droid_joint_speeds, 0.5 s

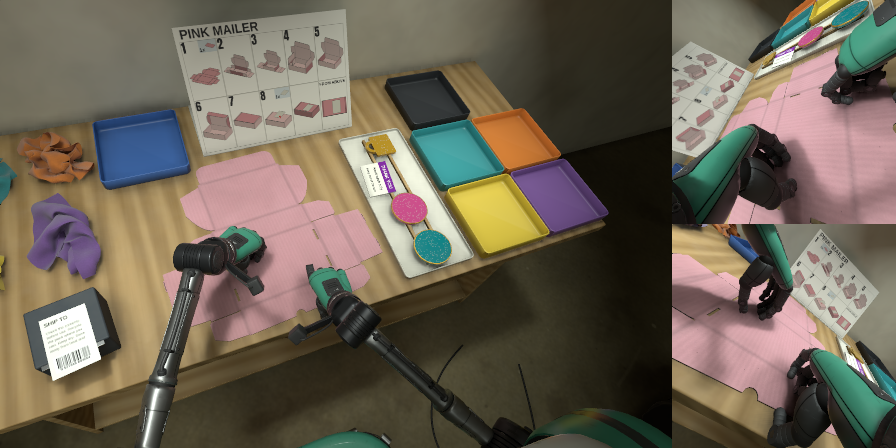R joints 8 13 -31 109 -13 -67 36, 477 -80 800, 14 0 -99, 99 0 14, 27, tips 16 18 106, 16 77 107, 6 44 74, -10 40 66, -21 39 60. L joints 42 13 -35 71 45 -62 -26, 586 39 818, 2 -1 -100, -64 77 -2, 25, tips 14 -28 124, 21 -67 125, 4 -67 125, -12 -68 122, -28 -70 109. Torso joints 287. Base. Camera 182 103 1654, 45 -29 -84, -35 -93 13

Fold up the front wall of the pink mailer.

[0.02, -0.01, 0.00, -0.02, 0.01, 0.00, -0.01, 0.73, 0.002, 0.001, 0.000, 0.000, 0.000, 0.000, 0.000, 0.000, 0.000, 0.000, 0.000, 0.000, 0.000, 0.000, 0.000, -0.04, 0.02, 0.02, 0.03, 0.03, 0.06, -0.04, 0.69, 0.002, 0.002, 0.000, 0.000, 0.000, 0.000, 0.000, 0.000, 0.000, 0.000, 0.000, 0.000, 0.000, 0.000, 0.000, 0.000, 0.000, 0.000, 0.000]
